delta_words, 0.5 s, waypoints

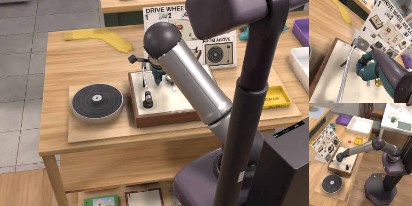R 12 1009 1188, 0 100 0, 10 0 99, 6, tips 15 37 124, 24 58 125, 6 59 125, -10 43 56, -22 42 51. Base. Camera 1112, 0 69 72, 100 0 0

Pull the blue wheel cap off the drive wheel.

R left 2 down 12 near 2 tipaway 0 close 6t501512496i499495498m500494498r500500500l500500500 B500500500
